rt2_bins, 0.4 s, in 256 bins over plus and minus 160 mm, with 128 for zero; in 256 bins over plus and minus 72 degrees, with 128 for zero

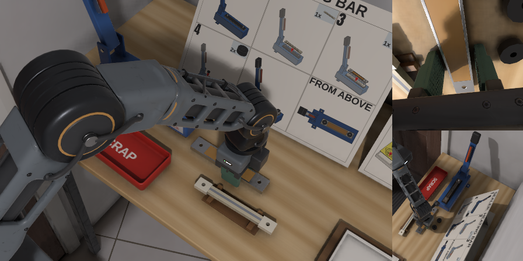R 535 -136 13, 1 0 -100, 100 7 1, 42. Camera 107 -375 815, 45 37 -81, 65 -76 2

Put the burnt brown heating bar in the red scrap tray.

0 130 143 157 128 128 128 173
